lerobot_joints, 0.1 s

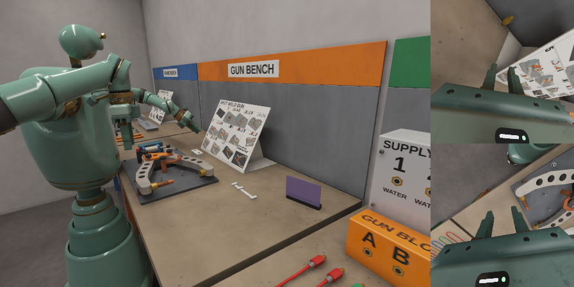R joints 137 89 -112 139 149 -126 95, 292 -350 1088, 0 0 -100, -2 100 0, 39. L joints 72 62 -84 120 48 -70 -43, 541 265 951, 71 -4 -70, 47 -71 53, 24. Torso joints 340. Base. Camera 455 -1060 1287, 13 94 -30, 99 -15 -6
{"right_j1.pos": 137.4, "right_j2.pos": 88.8, "right_j3.pos": -112.4, "right_j4.pos": 139.3, "right_j5.pos": 149.1, "right_j6.pos": -126.4, "right_j7.pos": 95.4, "right_grip.pos": 35, "left_j1.pos": 71.6, "left_j2.pos": 61.6, "left_j3.pos": -84.4, "left_j4.pos": 119.5, "left_j5.pos": 47.6, "left_j6.pos": -70.0, "left_j7.pos": -43.1, "left_grip.pos": 22, "t1.pos": 340.3, "forward.pos": 0.0, "left.pos": 0.0, "turn_left.pos": 0.0}

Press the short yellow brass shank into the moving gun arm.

{"right_j1.pos": 137.4, "right_j2.pos": 88.7, "right_j3.pos": -112.4, "right_j4.pos": 139.3, "right_j5.pos": 149.1, "right_j6.pos": -126.4, "right_j7.pos": 95.4, "right_grip.pos": 35, "left_j1.pos": 71.0, "left_j2.pos": 63.5, "left_j3.pos": -86.9, "left_j4.pos": 114.9, "left_j5.pos": 34.9, "left_j6.pos": -59.1, "left_j7.pos": -60.0, "left_grip.pos": 22, "t1.pos": 340.3, "forward.pos": 0.0, "left.pos": 0.2, "turn_left.pos": 0.0}
